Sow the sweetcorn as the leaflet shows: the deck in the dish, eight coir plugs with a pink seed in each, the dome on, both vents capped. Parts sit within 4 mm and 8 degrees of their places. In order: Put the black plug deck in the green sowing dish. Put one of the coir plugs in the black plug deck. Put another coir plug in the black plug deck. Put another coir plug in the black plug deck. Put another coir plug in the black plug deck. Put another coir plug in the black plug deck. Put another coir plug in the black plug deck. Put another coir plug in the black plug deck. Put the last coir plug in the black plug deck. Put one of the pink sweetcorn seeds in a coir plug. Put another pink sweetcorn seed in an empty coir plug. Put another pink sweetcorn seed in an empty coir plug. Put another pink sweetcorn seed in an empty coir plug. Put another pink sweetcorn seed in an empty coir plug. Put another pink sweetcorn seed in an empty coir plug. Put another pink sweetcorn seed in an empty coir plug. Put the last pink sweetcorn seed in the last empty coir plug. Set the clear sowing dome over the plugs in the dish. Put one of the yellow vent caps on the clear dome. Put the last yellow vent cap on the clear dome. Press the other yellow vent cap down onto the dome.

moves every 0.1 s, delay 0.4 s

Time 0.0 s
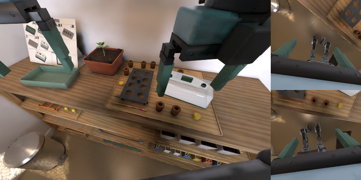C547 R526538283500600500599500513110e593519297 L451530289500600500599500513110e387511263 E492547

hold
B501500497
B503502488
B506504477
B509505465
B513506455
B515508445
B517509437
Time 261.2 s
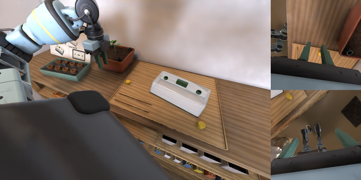C548 R559538239500600500570500428110e610519194 L462570352500600500541500591030e393540329 E546548

L549499488500504499500e546496516
L549500488500504499500e542486512
L549499488500503500500e543481509
L549498489500503500500
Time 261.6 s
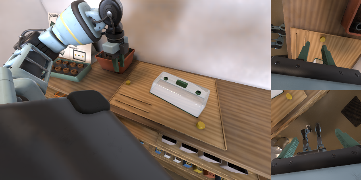C548 R559539240500600500570500428110e610520194 L483570347500600500546500589035e411543340 E546548

L549498489500504499500e545486503
L549500489500504499500e544485500
L548499490500503499500
L547501489500503500500
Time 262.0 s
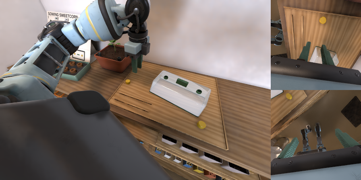C548 R559537239500600500570500428110e609519194 L504568341499600500551500586032e431537345 E546548

L547501490500504500500
L546501490500504499500
L541502491500503499500
L535503493501502499500
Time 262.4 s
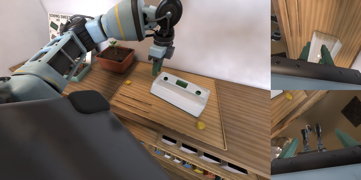C548 R559539240500600500570500428110e610520194 L525569337500600500555500584032e451533346 E546548

L526508495501502499500
L517513497
L508512499
L503508500500500500500
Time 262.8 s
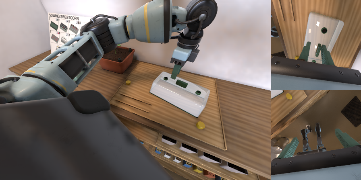C548 R559539240500600500570500428110e610520194 L545570333499600499559501580032e470533342 E546548

L501504500
hold
hold
hold
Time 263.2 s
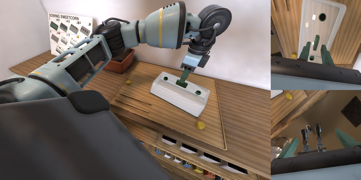C548 R559539240500600500570500428110e610520194 L553574331500600500561500579032e477534339 E546548

L500503500e497498501
L500507500500500500497
L500511500
L501513501500500500497
